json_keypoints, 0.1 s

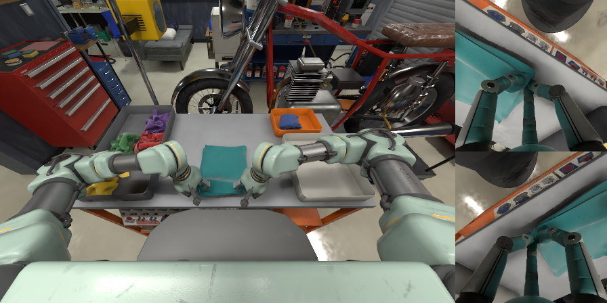R 338 -73 941, 8 15 -99, 85 51 15, 3, tips 0 1 144, 16 12 144, -6 5 145. L 344 116 941, 9 -14 -99, -85 50 -15, 2, tips 0 1 146, 18 -10 145, -1 -6 147. Base. Head 0 52. Camera 101 0 1487, 61 0 -79, 0 -100 0
{"right": {"points": [327.9, -91.0, 1058.9, 328.1, -79.3, 938.9, 347.6, -67.6, 942.2], "thumb": [0.0, 0.8, 143.9], "index": [15.7, 12.1, 144.0], "middle": [-6.0, 5.2, 144.8]}, "left": {"points": [333.0, 133.4, 1058.9, 334.4, 121.6, 939.0, 353.5, 110.6, 942.3], "thumb": [0.0, 0.8, 145.5], "index": [17.9, -10.2, 144.9], "middle": [-0.8, -5.9, 146.6]}, "base": [0.0, 0.0, 0.000], "head": [0.000, 0.907]}

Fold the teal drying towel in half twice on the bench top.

{"right": {"points": [327.8, -91.4, 1062.8, 324.6, -80.7, 942.4, 350.6, -65.5, 946.9], "thumb": [0.0, 17.2, 132.3], "index": [-3.4, -1.9, 131.8], "middle": [16.4, -9.4, 126.9]}, "left": {"points": [332.3, 134.4, 1061.9, 327.0, 125.6, 940.9, 359.4, 107.4, 946.6], "thumb": [0.0, -19.1, 131.8], "index": [-3.8, 2.4, 131.1], "middle": [23.3, 13.2, 123.5]}, "head": [-0.001, 0.907]}
